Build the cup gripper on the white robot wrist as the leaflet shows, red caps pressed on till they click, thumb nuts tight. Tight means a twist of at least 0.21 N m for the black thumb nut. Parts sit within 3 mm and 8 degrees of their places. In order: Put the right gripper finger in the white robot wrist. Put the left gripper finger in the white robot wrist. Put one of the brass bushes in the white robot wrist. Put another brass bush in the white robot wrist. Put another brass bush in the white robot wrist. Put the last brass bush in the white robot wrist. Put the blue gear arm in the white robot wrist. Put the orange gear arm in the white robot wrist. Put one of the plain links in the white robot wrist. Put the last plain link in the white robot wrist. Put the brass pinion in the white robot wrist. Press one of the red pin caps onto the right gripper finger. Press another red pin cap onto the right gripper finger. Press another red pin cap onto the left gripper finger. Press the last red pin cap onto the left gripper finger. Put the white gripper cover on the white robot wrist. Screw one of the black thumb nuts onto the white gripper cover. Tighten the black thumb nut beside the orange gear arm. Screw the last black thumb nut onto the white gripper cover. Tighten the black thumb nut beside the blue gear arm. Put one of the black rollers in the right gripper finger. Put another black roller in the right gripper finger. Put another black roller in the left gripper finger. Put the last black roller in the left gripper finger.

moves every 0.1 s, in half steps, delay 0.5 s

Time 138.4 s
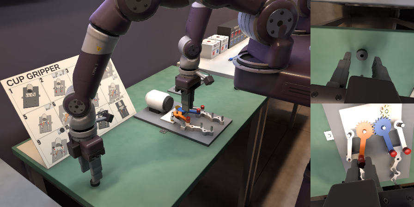C528 R522625466500600501560499580013e550505471 L449633394500600500429500571044e488518401

hold
R504504498
R504508498
R502508498
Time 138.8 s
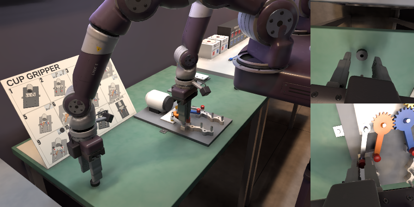C528 R520631462500600500560500580013e549510469 L449633394500600500429500571044e488517401

R502504500
R504504500
R504506500
hold
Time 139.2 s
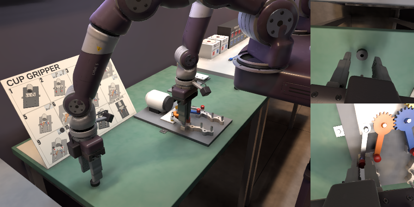C528 R520631461500600500560500580013e549510469 L449633394500600500429500571044e488518401

hold
hold
R502504500
R502510500
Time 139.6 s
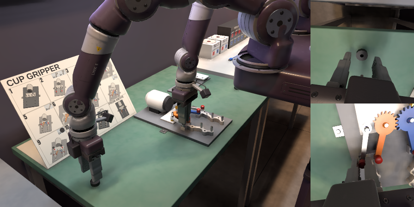C528 R520633461500600500560500580013e548512469 L449633394500600500429500571044e488517401

R502510500
R502512500
hold
hold
R504506500
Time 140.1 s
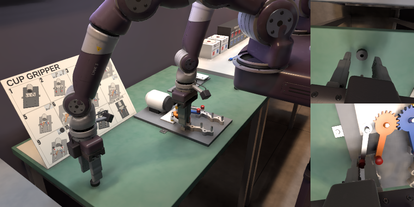C528 R520634461500600500560500580013e548513469 L449633394500600500429500571044e488517401

R504500500
R504496500
R504494500
hold
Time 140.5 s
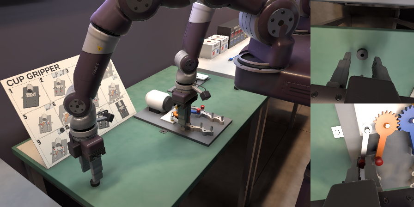C528 R520634461500600500560500580013e548513469 L449633394500600500429500571044e488518401

R502494500
R502496500
hold
hold
